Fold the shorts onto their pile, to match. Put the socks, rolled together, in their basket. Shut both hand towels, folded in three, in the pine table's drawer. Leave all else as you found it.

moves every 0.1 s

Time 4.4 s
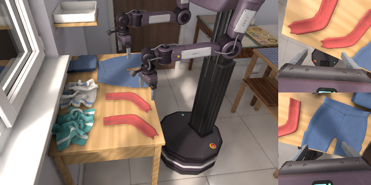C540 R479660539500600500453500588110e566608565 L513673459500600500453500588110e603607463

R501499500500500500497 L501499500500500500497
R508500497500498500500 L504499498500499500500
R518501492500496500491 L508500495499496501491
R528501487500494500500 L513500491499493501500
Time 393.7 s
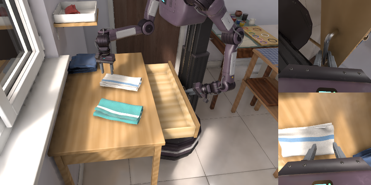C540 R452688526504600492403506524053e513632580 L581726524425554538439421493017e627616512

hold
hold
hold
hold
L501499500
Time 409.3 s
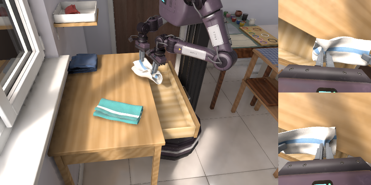C540 R508684559496598483449513585008e574620629 L527684525483599504450488586007e605625466

R524503512500509500500 L512502506500509500500
R523503512500509499500 L512502506500509500500
R522503511500509499500e488483533 L512502506500509500500
R522502510500509500500e480485535 L512503506500509500500
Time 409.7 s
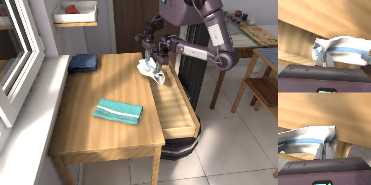C540 R518685564494598483461513591008e572612643 L532685527484599506462488592007e605623462

R521503511500508500500e484486526 L511504507500509500500
R522504511500508500500e491487517 L511504507500508500500
R522506511501508500500e495489514 L512506507500508499500
R523510511501507499500e503488508 L512509507500507499500
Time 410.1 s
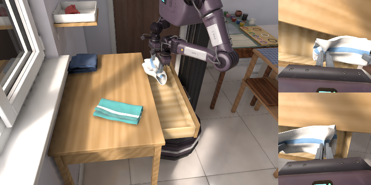C540 R527688568493598484473513595008e567606652 L537687530486599508474488596007e602622458

R521514511500506499500e508487505 L513513508501507499500
R519517511500506498500e500491507 L511517508501507499500
R517519510501506498500e489497510 L509519508500506498500
R512521507501506499500e487502508 L506521506500505498500
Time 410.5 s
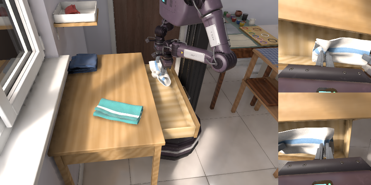C540 R535696573493599486482513598008e566602655 L541695534488599510483488598007e599623457

R508522504500505499500e489505502 L504522504500505499500e492503501
R506523501501503499500e496508497 L502524501500504499500e491504501
R503524500501501499500 L501525499500502499500e493505504
R502525500501501499500 L501525500499501499500e495506506
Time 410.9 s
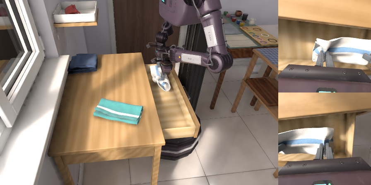C540 R537707574494599487486512598008e564606654 L542706534491599510487489599007e596625458

R502525500501501499500 L501525500499501499500e493506507
R501525500 L500525500499501499500
R500524500501500500500 L501524501
R500519500502500500500 L501519501499500500500
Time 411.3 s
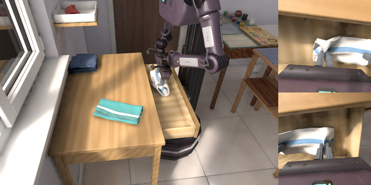C540 R537718574495599489487510599008e565611649 L542717535492599508488491599007e593627461

R500512500 L500513500
R501506500
L501501500
hold
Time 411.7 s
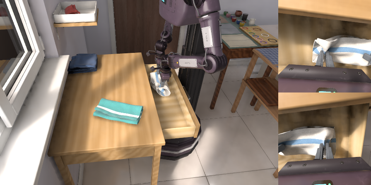C540 R538720574495599490487510599008e565612647 L542720535492599508488491599007e592628462

R500499500
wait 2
R500500500
hold
R499500500
hold
R500500500
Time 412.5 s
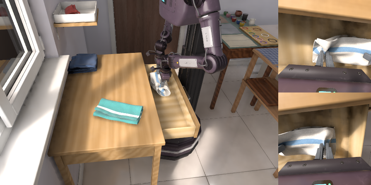C540 R537720574495599490487510599008e565612647 L542720535492599508488491599007e592628462

hold
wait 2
R500501500 L500502500499500500500
R500504500 L499504500
R500506500 L499505499
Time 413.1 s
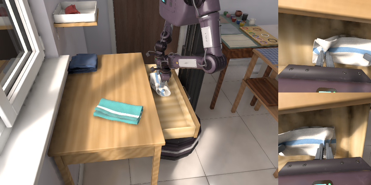C540 R537721574495599490487510599008e565613647 L542721535492599507488492599007e591628462

R500506500501500500500 L499506499
R500507501 L499507500499500500500
R499507501501500500500 L499507500
R499507500 L500507501499501500500
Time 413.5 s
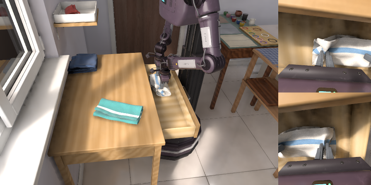C540 R537724574495599491487508599008e565614645 L541724534492599506488493599007e590629464

R500507500501500500500 L500507500
R500508500502500499500 L499507500499500499500
R500508499 L499507500
R499506499 L500506500499500499500
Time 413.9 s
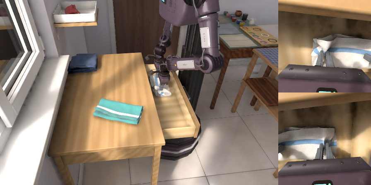C540 R537728574496600493487507599008e565617643 L541727535493600505488494599007e589630466

R500504500 L500504500
R500502500 L500502500
hold
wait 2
R501501500 L500501500
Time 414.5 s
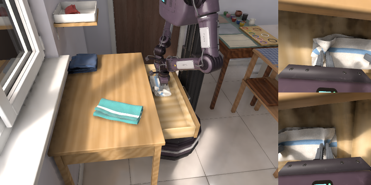C540 R537729574496600493487507599008e564617642 L541728535493600504488495599007e589631466

R501502500501500500500 L500502499
R501503500 L501503500
R501503500 L501504500
R501504499 L501504500499500500500
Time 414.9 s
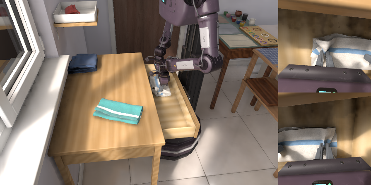C540 R537730574496600494487506599008e564618641 L541729534493600504488495599007e589631467

R501504499 L501504500
R501504500 L501504500
R500505500 L500505500
R500505500 L500506500
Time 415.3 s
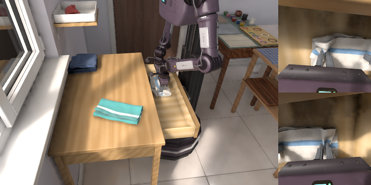C540 R537732573496600493487506599008e564619640 L541731535493600504488496599007e588632468

R500498500 L500498499
hold
hold
L501500500
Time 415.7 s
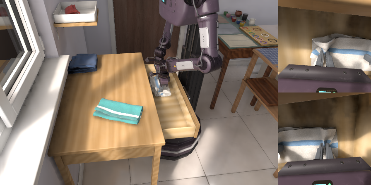C540 R537732573496600494487506599008e564619640 L541731535493600504488496599007e588631467

hold
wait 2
R500498500501501500504 L500499499500500499505
R500497501501501500506 L501498499500500499506
R500498502 L502498499
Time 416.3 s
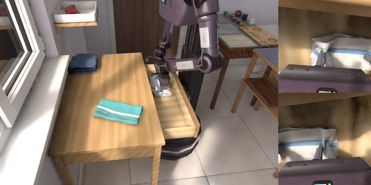C540 R537731574496600494488505599014e564619640 L541730534494600504488496599010e589631467

R500499503501500500508 L501499498500500500513
R501499503 L501499497
R500499504500500500508 L500499496500500500507
R500499505 L500500496
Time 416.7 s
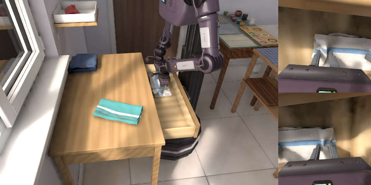C540 R537730575496600495488504599028e564618641 L542730533494600504488496599027e589631466

R500500504500500500506 L501500496500500500507
R500500503 L501500496
R500500504500500500507 L501500496500500500507
R499500504 L501500497
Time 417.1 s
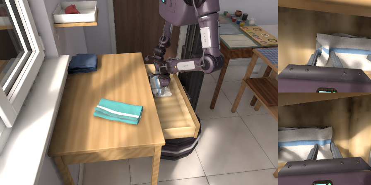C540 R537731577496600495488504599041e565617642 L542730531495600504488496599041e590630466

R499500504500500500508 L501500497500500500507
R500500504 L501500497
R501500505500500500504 L501500497500500500505
R500499504 L501500497
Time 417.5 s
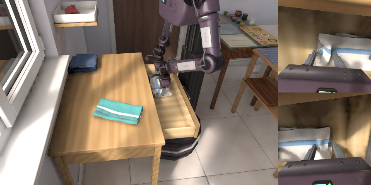C540 R537731579496600495488504599053e565616643 L542730530495600504488496599053e590630465

R499498503 L501499497
R499496503 L500496497
R500494503 L500493497
R500490501 L500489497
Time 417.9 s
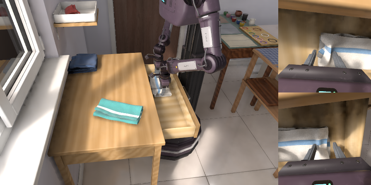C540 R536728580496600495488504599053e565615645 L542728528495600504488496599053e591629464

R501486500500500500504 L500485498500500500504
R501480500 L500480499
R501477500 L500479499
R501485500 L500487499
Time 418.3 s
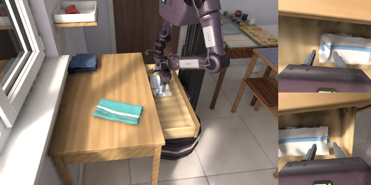C540 R536720580496600495488505599054e565611648 L542720528494600504488495599057e594627461

R500495500500500500504 L501496500500500500497
R500499500500500500497
R500500500
hold
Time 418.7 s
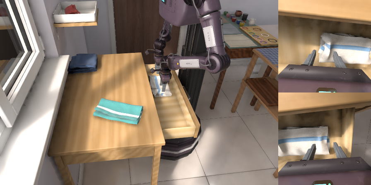C540 R536719580496600495488504599054e565611649 L542719528495600504488495599054e595627461

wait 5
L500500500
hold
hold
R499501497499500500490 L498502504501500500490
R497503494498500500475 L496503508501500500474
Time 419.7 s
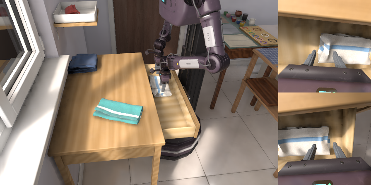C540 R536720579496600494488505599054e565611649 L541720529495600505488495599054e594627461

R496505492498500500500 L495504511502500500500
R497507491498500500462 L494505512503500501461
R499508490498500500500 L496507511
R500508490498500500462 L497508511502500500481
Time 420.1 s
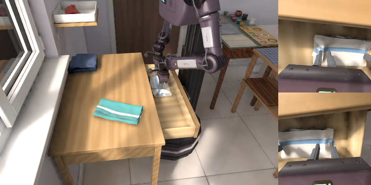C540 R535723575496600491488508599024e566614646 L539723534494600508488492599008e593629465

R501509490498500500500 L499509510
R501510490498500500483 L500510510501500500495
R501509493 L500509507
R501508497 L500508504501500500500e494502501
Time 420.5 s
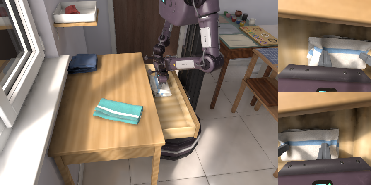C540 R535727572496599489488510599000e566616642 L539727538494599509488490599000e591631469

R500507498 L500508502e495501500
R500506499 L500507501
R500504500 L501505500
R501503503 L501503498
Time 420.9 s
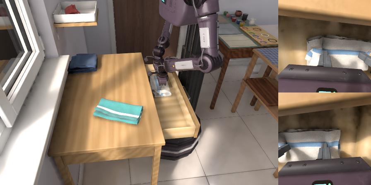C540 R535730571496599489488510599000e565618641 L539730538494599510488490599000e589632469

R500502506501500500500 L501502495499500500500
R499501508 L501502491
R499501509501500500500 L501502490499500500500
R500500510501500500500 L502501490499500500500
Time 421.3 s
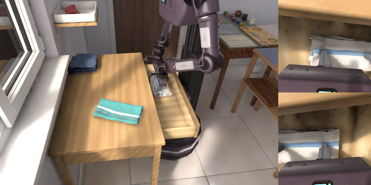C540 R535730575496599490488509599000e565617642 L539730535494599508488491599000e589631468

R500500510502500500500 L502500490498500500500
R499500510 L501499489
R499500512501500500500 L501499488499500500500
R499498512502500500514 L502498488498500500514
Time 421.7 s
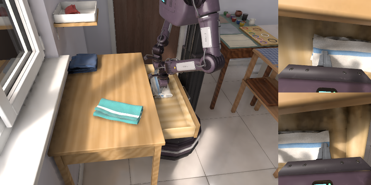C540 R534730580496600493488507599000e565615644 L540730530494600506488493599000e591630465

R499493509502500500507 L502495491498500500507
R500489505501500501509 L502490494499500500509
R500483503e498491511 L502484496
R500479502500500500511 L501479499500500500497
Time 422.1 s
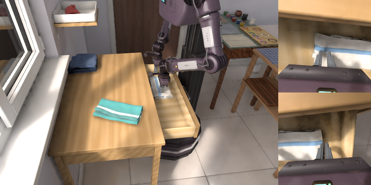C540 R534724582495600494487505599004e565612647 L540724527494600505488494599011e593628463

R500481500 L500480500
R500485499 L500485500
L500492500
R500498500
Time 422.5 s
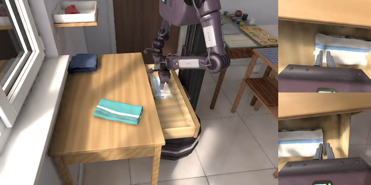C540 R534719582496600494487506599011e565609650 L540719527494600505488495599011e595627461

hold
L500500500
R500498500500500500503 L500498500500500500503
R501488500 L500489500
R500478500500499501508 L501478500500499501507
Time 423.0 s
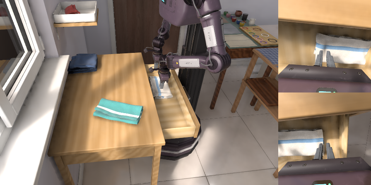C540 R534716582496600494487506599013e565608651 L540715527494600505487494599011e596627461

R500469499499498501500 L502469500501498501500
R498465498499498501504 L502465499501498501512
R496468497499498501500 L501467498500497501500
R493471495499496501503 L500470498500496501503
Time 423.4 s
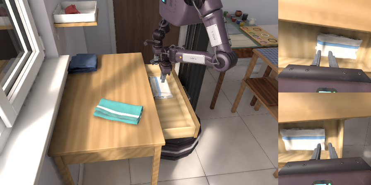C540 R532701581494600492484507598026e563602657 L541701527492600505483493598026e601623459

R486474492499492501500 L497474497501493501500
R479476489499489501504 L494477496501489502504
R472479486499489501500 L491480496500488502500
R468482484499489501503 L488482494500488501503
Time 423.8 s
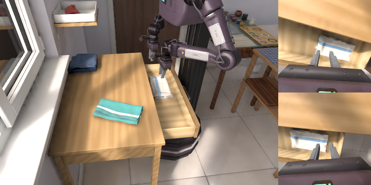C540 R522691576494599489468508594033e562603657 L537691525489599505468492594033e606621459

R466487483499488501500 L488486495500488501500
R468491482499488501500 L489490497500488501500
R470494482500487500500 L488495497500487500500
R471497483501486500504 L487497499500486500504
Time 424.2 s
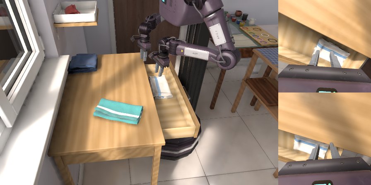C540 R508688568496599488450509586037e573614638 L532687523488599503450491586037e608623464

R471499483501485500500 L487498499500486499500
R471499483501485500500 L486498499500486499500
R472498482502486500500 L487499500500485499500
R472497482502486500504 L486499500500485499504
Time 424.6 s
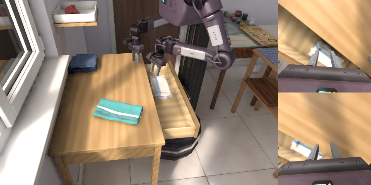C540 R495687560498599490432507573041e570627618 L526687523489599501432492573041e605627469

R471498482501485500500 L485499499500486499500
R471498481501485500500 L485498500500486499500
R472498479501486500500 L486499500500486499500
R473499481501487500500 L487499500500487499500
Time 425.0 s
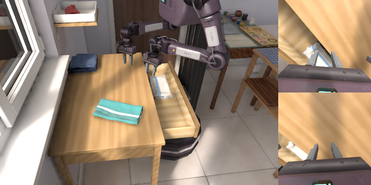C540 R482686550501600491417506556041e558634603 L519686523491600499418494556041e601631475

R483499489501492500500 L492499500500492500500
R496499497500497500505e494502502 L498499500500497500505
Re500500510
R502499501
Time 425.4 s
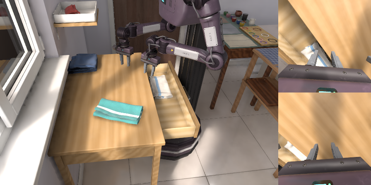C540 R480686549502600492414506551041e554635601 L518686522492600498415494552041e599632476

R494499496500498501504e491502502 L498499501500497500504
R481499486501492500500e477505493 L490500501500491499500
R476500482501488500500e470506484 L486500501500489499500
R479500484501490500500 L488500500500491499500
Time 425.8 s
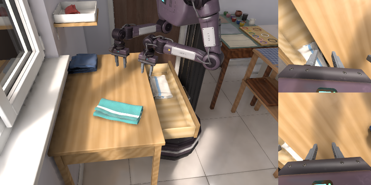C540 R472687543503600493409506541045e545637598 L513686523493600498409495541045e596633479

R487500491501494500500 L493499501500494500500
R496499497500497500504
L502499501500500500504
L501500500500500500500
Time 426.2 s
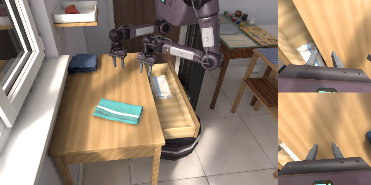C540 R469686541504600494407506537046e541638595 L512686523494600497408495538045e594634480

R501499500
R500499500500500501497
L501499500500500500497
L501499501
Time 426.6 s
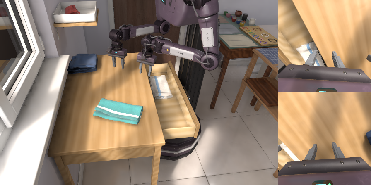C540 R469686541503600494407505537049e541638595 L512686523494600497407495538049e594634480

hold
hold
hold
B500502500
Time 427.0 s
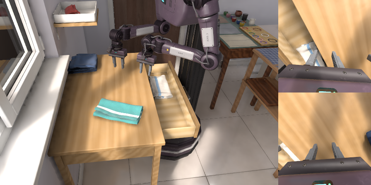C540 R469686541503600494407505537046e541638595 L512686523494600497407495538046e594634480

B501508499
B501517497
B502527495
B503536494
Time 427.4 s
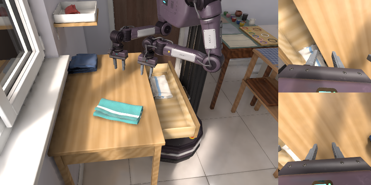C540 R472686534503600493408505538046e544638589 L514686516494600497408495539046e596634473

B503543493
B504550492
B504555491
B505559490
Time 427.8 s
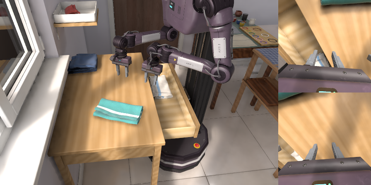C540 R478686515503600493409505540046e551638569 L520686495494600498409495541046e600634452

B505561490
B505563490
B505562490
B505560490
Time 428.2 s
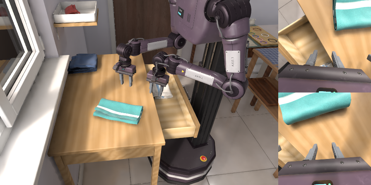C540 R485686490502600493410505543046e560638543 L527686469494600498410495544046e605634425

R501500501 B505557490
B504552491
B503547492
B503539494
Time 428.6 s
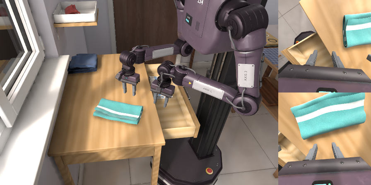C540 R490686471502600494411505546046e566638521 L531686449493600498411495546046e608634401

B503531495
B502522496
B501514497
hold
